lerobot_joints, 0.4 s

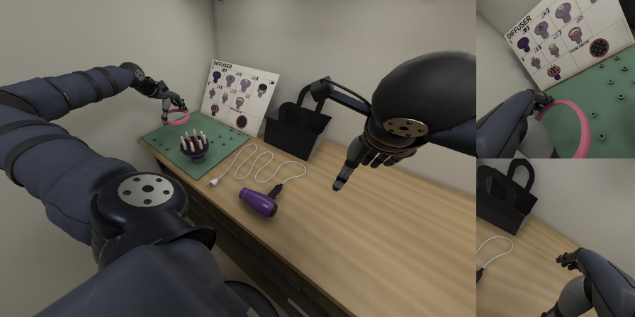R joints 113 7 -84 107 -102 98 -82, 435 76 235, 0 0 -100, 100 0 0, 96, tips 15 -12 123, 21 106 124, 4 106 125, -13 107 122, -28 104 102. L joints 63 119 -71 87 109 -47 -9, 313 722 136, 3 -1 -100, -92 -40 -2, 96, tips 14 19 120, 21 -109 123, 4 -110 125, -12 -106 121, -28 -101 104. Torso joints 578. Base. Head 49 44. Camera 104 62 493, 47 54 -70, 76 -65 0
{"right_j1.pos": 113.3, "right_j2.pos": 7.1, "right_j3.pos": -83.6, "right_j4.pos": 106.5, "right_j5.pos": -101.8, "right_j6.pos": 98.2, "right_j7.pos": -82.2, "right_grip.pos": 100, "right_thumb_x.pos": 14.9, "right_thumb_y.pos": -12.0, "right_thumb_z.pos": 123.1, "right_index_x.pos": 21.1, "right_index_y.pos": 105.7, "right_index_z.pos": 124.2, "right_middle_x.pos": 3.9, "right_middle_y.pos": 106.2, "right_middle_z.pos": 125.3, "right_ring_x.pos": -12.6, "right_ring_y.pos": 106.7, "right_ring_z.pos": 121.6, "right_little_x.pos": -28.2, "right_little_y.pos": 104.4, "right_little_z.pos": 102.2, "left_j1.pos": 62.7, "left_j2.pos": 118.6, "left_j3.pos": -71.1, "left_j4.pos": 87.2, "left_j5.pos": 109.4, "left_j6.pos": -47.4, "left_j7.pos": -8.9, "left_grip.pos": 100, "left_thumb_x.pos": 14.5, "left_thumb_y.pos": 18.8, "left_thumb_z.pos": 119.9, "left_index_x.pos": 21.3, "left_index_y.pos": -108.9, "left_index_z.pos": 123.0, "left_middle_x.pos": 4.3, "left_middle_y.pos": -109.6, "left_middle_z.pos": 124.5, "left_ring_x.pos": -12.1, "left_ring_y.pos": -105.6, "left_ring_z.pos": 121.3, "left_little_x.pos": -28.1, "left_little_y.pos": -100.9, "left_little_z.pos": 104.2, "t1.pos": 578.5, "forward.pos": 0.0, "left.pos": 0.0, "turn_left.pos": 0.0, "pan.pos": 49.2, "tilt.pos": 44.4}

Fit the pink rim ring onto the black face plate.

{"right_j1.pos": 113.3, "right_j2.pos": 7.1, "right_j3.pos": -83.6, "right_j4.pos": 106.6, "right_j5.pos": -101.8, "right_j6.pos": 98.2, "right_j7.pos": -82.2, "right_grip.pos": 100, "right_thumb_x.pos": 14.9, "right_thumb_y.pos": -11.9, "right_thumb_z.pos": 123.1, "right_index_x.pos": 21.1, "right_index_y.pos": 105.6, "right_index_z.pos": 124.3, "right_middle_x.pos": 3.9, "right_middle_y.pos": 106.2, "right_middle_z.pos": 125.3, "right_ring_x.pos": -12.6, "right_ring_y.pos": 106.7, "right_ring_z.pos": 121.6, "right_little_x.pos": -28.2, "right_little_y.pos": 104.3, "right_little_z.pos": 102.2, "left_j1.pos": 60.2, "left_j2.pos": 123.4, "left_j3.pos": -66.7, "left_j4.pos": 96.2, "left_j5.pos": 106.4, "left_j6.pos": -47.9, "left_j7.pos": 1.0, "left_grip.pos": 100, "left_thumb_x.pos": 12.8, "left_thumb_y.pos": 10.1, "left_thumb_z.pos": 121.9, "left_index_x.pos": 20.2, "left_index_y.pos": -100.5, "left_index_z.pos": 126.1, "left_middle_x.pos": 4.1, "left_middle_y.pos": -105.4, "left_middle_z.pos": 125.1, "left_ring_x.pos": -11.3, "left_ring_y.pos": -101.4, "left_ring_z.pos": 122.4, "left_little_x.pos": -28.1, "left_little_y.pos": -100.9, "left_little_z.pos": 104.5, "t1.pos": 578.5, "forward.pos": 0.2, "left.pos": 0.0, "turn_left.pos": 0.0, "pan.pos": 49.2, "tilt.pos": 44.4}
